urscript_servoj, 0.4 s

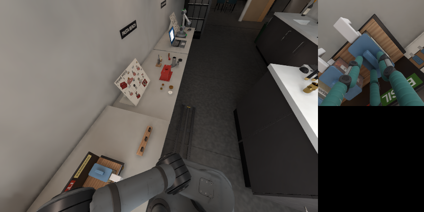R joints -86 -46 46 65 -23 82 19, -236 502 159, -1 0 -100, -100 1 1, 37. Torso joints 792. Base. Camera 12 190 779, 59 17 -79, 29 -96 0
servoj([-1.5008, -0.7949, 0.7982, 1.1368, -0.4017, 1.4224, 0.3238])
rq_move(181)
set_torso([0.792])
set_base([0.000, 0.000, 0.0000])

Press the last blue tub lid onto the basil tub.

servoj([-1.5316, -0.7737, 0.7021, 1.1264, -0.4516, 1.5555, 0.2820])
rq_move(118)
set_base([0.000, 0.000, -0.0001])
